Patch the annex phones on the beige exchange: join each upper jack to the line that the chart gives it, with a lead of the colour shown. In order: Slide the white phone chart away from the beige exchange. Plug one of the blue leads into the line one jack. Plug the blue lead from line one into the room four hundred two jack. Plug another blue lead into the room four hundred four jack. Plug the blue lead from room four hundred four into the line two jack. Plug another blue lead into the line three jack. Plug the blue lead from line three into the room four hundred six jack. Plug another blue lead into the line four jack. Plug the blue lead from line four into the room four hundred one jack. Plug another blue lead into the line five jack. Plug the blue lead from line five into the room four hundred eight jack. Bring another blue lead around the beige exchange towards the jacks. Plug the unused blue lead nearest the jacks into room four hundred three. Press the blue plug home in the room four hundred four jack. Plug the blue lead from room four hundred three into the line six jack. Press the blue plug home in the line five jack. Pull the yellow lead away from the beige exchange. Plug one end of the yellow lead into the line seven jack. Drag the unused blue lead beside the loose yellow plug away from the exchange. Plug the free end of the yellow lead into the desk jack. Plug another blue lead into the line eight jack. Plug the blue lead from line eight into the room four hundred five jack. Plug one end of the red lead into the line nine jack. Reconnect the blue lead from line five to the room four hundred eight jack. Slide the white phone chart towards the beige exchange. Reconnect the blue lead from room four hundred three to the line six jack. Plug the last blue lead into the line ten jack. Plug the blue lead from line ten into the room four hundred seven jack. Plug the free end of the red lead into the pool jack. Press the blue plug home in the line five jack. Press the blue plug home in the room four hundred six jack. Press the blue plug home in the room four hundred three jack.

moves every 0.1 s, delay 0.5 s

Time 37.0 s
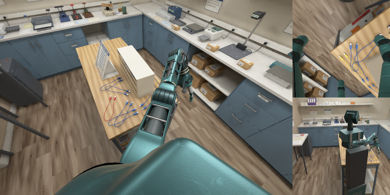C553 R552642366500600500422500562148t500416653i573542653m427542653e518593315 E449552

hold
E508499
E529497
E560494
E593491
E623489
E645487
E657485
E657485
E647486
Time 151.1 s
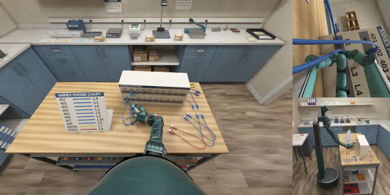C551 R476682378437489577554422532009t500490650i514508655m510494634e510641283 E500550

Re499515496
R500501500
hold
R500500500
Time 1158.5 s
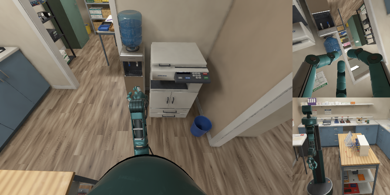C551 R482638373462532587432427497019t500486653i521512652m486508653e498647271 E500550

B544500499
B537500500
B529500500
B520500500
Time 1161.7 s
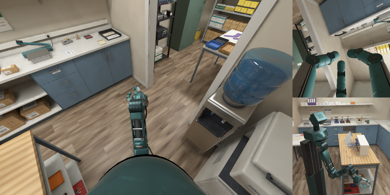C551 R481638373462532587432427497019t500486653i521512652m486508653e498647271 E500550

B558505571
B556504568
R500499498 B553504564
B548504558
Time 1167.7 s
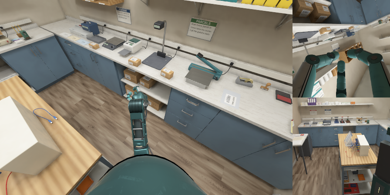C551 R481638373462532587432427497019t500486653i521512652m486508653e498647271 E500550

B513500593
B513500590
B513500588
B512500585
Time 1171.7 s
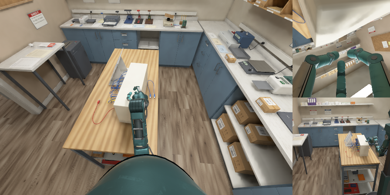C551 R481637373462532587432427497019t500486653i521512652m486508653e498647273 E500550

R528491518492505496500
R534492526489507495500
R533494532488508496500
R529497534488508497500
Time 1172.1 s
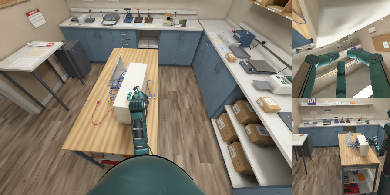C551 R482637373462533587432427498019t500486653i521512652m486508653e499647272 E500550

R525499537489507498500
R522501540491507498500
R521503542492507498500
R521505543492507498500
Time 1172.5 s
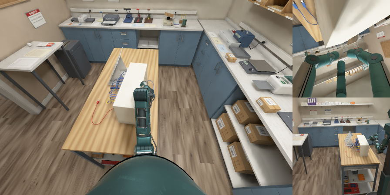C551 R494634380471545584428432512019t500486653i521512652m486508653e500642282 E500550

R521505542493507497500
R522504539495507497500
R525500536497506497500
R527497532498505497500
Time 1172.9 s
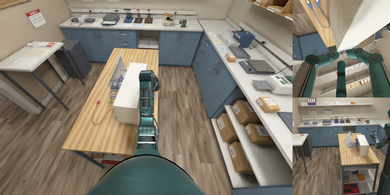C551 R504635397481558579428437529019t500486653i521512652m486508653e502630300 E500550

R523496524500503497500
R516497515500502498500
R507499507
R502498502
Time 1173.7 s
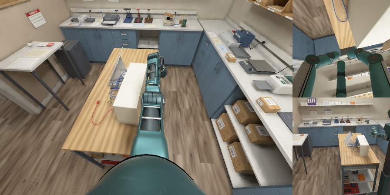C551 R521636422495567574429446545019t500486653i521512652m486508653e507598321 E500550

hold
hold
hold
hold
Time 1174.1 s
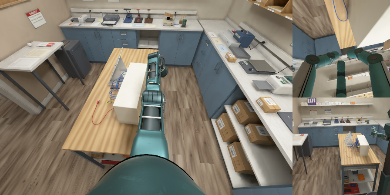C551 R522636422496567574429446545019t500486653i521512652m486508653e508596322 E500550

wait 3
R500501500
R500504500e500506499
R500509500e500511499
R500515500e500516499
R500518500e499519499
R500523500e499523499
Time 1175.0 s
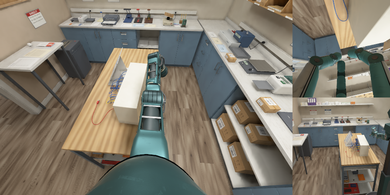C551 R522636422496567574429446545016t500492653i522512652m486508653e507596322 E500550

R500527500e499525499
R500529500e500526499
R500527500e500525499
R500525500e500524500
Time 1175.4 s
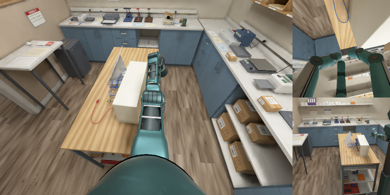C551 R522635422496567574429446545016t500492653i522512652m486508653e507595322 E500550

R500523500e500524500
R500523500e500524500
R500524500e500524500
R500525500e500524500
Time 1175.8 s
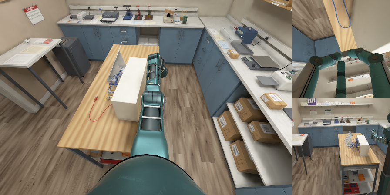C551 R522637422496567574429446545016t500492653i522512652m486508653e507596322 E500550

R500524500e500524500
R500523500e499524500
R500523500e499524500
R500523500e500524500
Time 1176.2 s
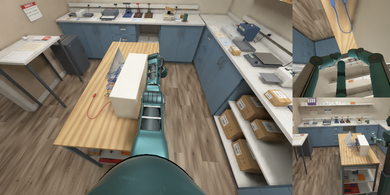C551 R522637422496567574429446545016t500492653i522512652m486508653e507596322 E500550

R500524500e500524500
R500524500e500524500
R500524500e500524500
R500523500e500524500
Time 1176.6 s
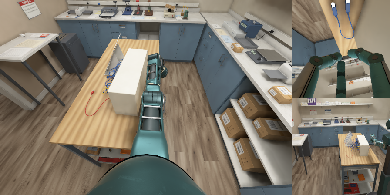C551 R522637422496567574429446545016t500492653i522512652m486508653e507596322 E500550

R500523500e500524500
R500524500e499524500
R500523500e499524500
R500520500e500524500
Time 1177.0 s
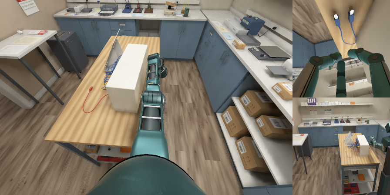C551 R522637422496567574429446545016t500492653i522512652m486508653e507596322 E500550

R500515500e500521500
R500510500
R500505500
hold
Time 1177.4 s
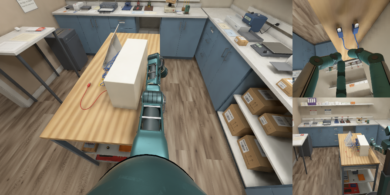C551 R522637422496567574429446545016t500492653i522512652m486508653e507596322 E500550

hold
hold
R500501501
R499503504
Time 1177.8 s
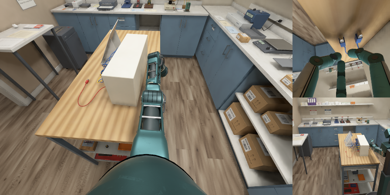C551 R522635422496567574429446545016t500492653i522512652m486508653e507596322 E500550

R499506506
R499509506
R500511504
R500512502
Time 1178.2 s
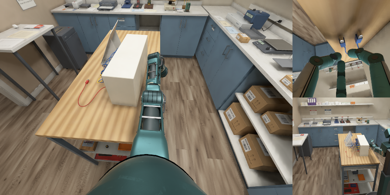C551 R522636422496567574429446545016t500492653i522512652m486508653e507597322 E500550

R500511501
R500508500
R499506499
R499504500
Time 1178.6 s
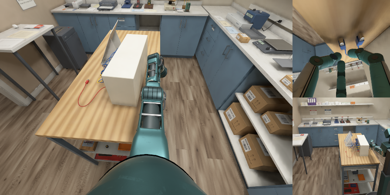C551 R521639425496567574429446545016t500492653i522512652m486508653e507592323 E500550

Ri501501501
R500503500500500499500i503502502
Ri501501501
hold
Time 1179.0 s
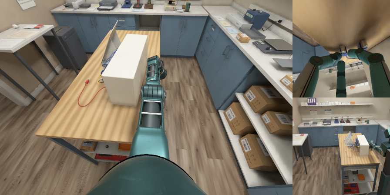C551 R521643425496567574429446544016t500492653i521512652m486508653e507590324 E500550

Ri499500499
hold
R500499500
R499499501
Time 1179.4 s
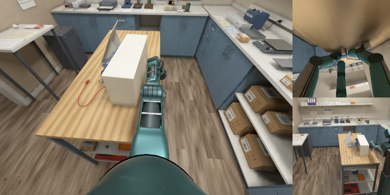C551 R521644425496567574429446544017t500492653i523513653m486508653e507590324 E500550

hold
R500499500
hold
hold
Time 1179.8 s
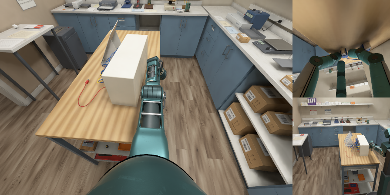C551 R521643425496567575428446544016t500492653i522513652m486508653e507591324 E500550

hold
hold
Ri491495500
Ri488493499
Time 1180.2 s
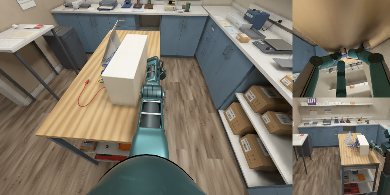C551 R521643425496567575428446544016t500492653i522513652m486508653e507590324 E500550

Ri488493498
Rt500501499i486492495
Rt500503498i486492494
Rt500506497
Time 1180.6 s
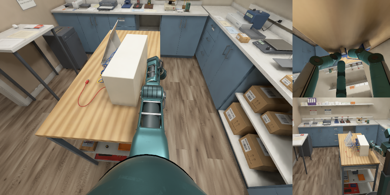C551 R521643425496567574428446544016t500492653i522512652m486508653e507591324 E500550

R500501500t500509495
Rt500511494
Rt500514493
hold
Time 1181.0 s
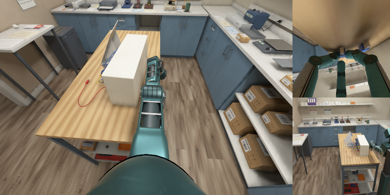C551 R521643425496566575428446544013t500489654i515509653m486508653e507591324 E500550

hold
hold
R500499500
R500495500
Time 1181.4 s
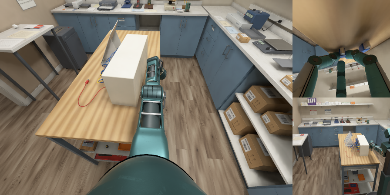C551 R521643425496567574428446544012t500490652i515509654m486508653e507591324 E500550

R500490500e500493500
R500485500e500484500
R500480500e500478500
R500477499e500478500
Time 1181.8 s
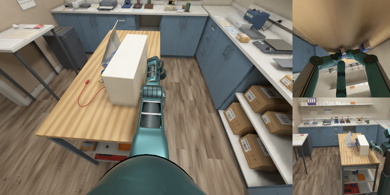C551 R521643425496567574429446544012t500493652i517510655m486508653e507591324 E500550

R500473500e500478500
R500472500e500479500
R500475500e500479500
R500478500e500478500
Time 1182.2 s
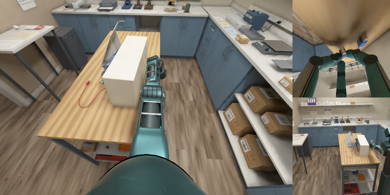C551 R521642425496567575428446544012t500493651i517510655m486508653e507592324 E500550

R500479500e500479500
R500479500e500479500
R500479500e500479500
R500479500e500479500
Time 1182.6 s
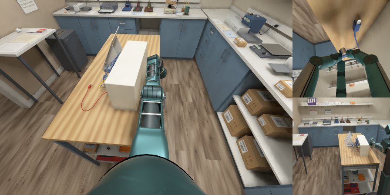C551 R521641425496567575429446544012t500493651i517510655m486508653e507592324 E500550

R500480500e500479500
R500480500e500479500
R500480500e500480500
R500480500e500481500
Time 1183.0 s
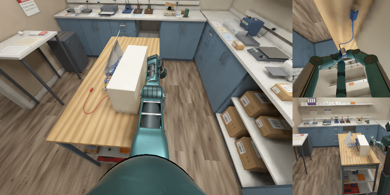C551 R521641425496567574428446544012t500493651i517510655m486508653e507592324 E500550

R500481500e500481500
R500481500e500481500
R500481500e500481500
R500480499e500482499
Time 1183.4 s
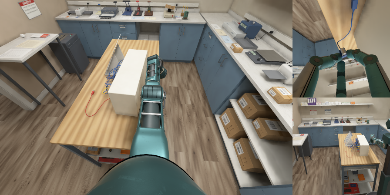C551 R521641425496567575428446544012t500493651i517510655m486508653e507592324 E500550

R500479499e500480499
R499478500e500477500
R500478500e500477500
R500477500e500477500
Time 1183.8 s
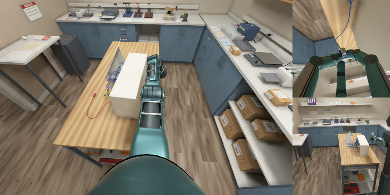C551 R521640425496567575428446544012t500493651i517510655m486508653e507592324 E500550

R500477500e500477500
R500479500e500477500
R500483500e500476500
R500489500e500482500
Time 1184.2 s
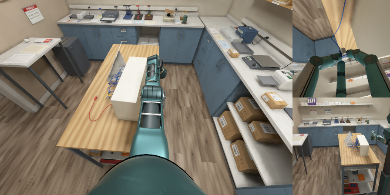C551 R521641425496567575428446544012t500493651i517510655m486508653e507592324 E500550

R500493500
hold
hold
hold
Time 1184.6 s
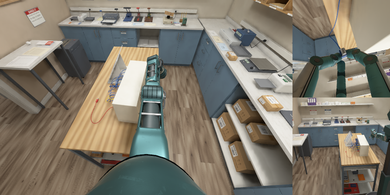C551 R521641425496567575428446544012t500493651i517510655m486508653e507592324 E500550

hold
hold
hold
R500500500
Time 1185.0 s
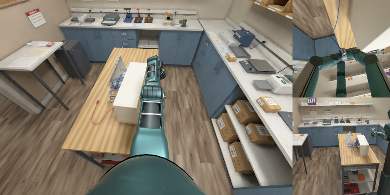C551 R521642425496567574428446544012t500493651i517510655m486508653e507591324 E500550

hold
hold
hold
hold
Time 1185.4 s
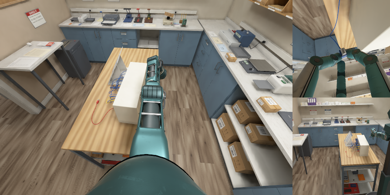C551 R521642425496567574428446544012t500493651i517510655m486508653e507591324 E500550

hold
hold
hold
R499494498503499500500
R498487495506499500500
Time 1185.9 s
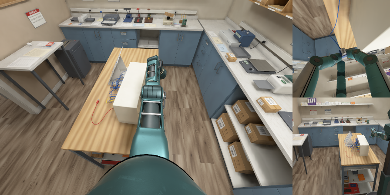C551 R521642425496567575428446544012t500493651i517510655m486508653e507591324 E500550

R497480489508498500500
R496473486511497500500
R495471483512497500500
R495471482512497500500
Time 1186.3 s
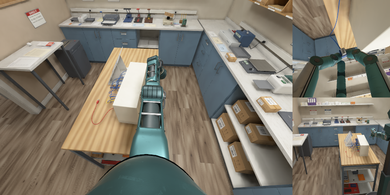C551 R521642425496566575428446544012t500493651i517510655m486508653e507591324 E500550

R494472481512496501500
R494473479512496501500
R494474478512496501500
R494475476512496500500
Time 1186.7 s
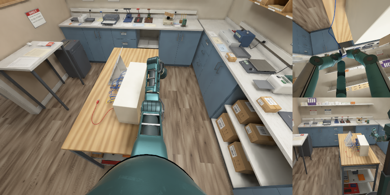C551 R520633421493556582427441535012t500493651i517510655m486508653e507607317 E500550

R493477475512496501500
R492479474511497501500
R491480474510497501500
R491480474510496501500
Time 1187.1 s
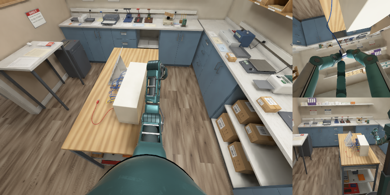C551 R517621412489542590427435521012t500493651i517510655m486508653e507619309 E500550

R491481474510496501500
R492483473509496502500
R491485471509497502500
R491485470509497501500
